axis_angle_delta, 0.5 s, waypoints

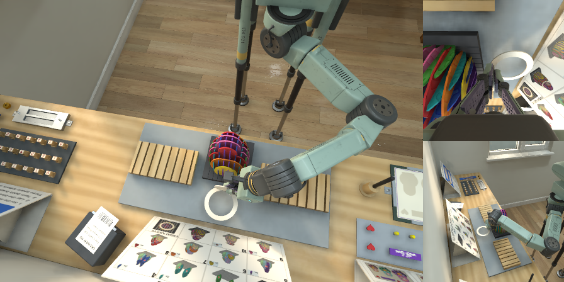R 718 -71 889, 1 -44 -90, 100 1 0, 2. Camera 870 -55 1650, -36 -14 -92, -22 97 -6

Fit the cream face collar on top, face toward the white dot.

position: -3.1 -0.1 16.5; rotation: -0.17 0.95 -0.28 0.1; gripper: 0.0
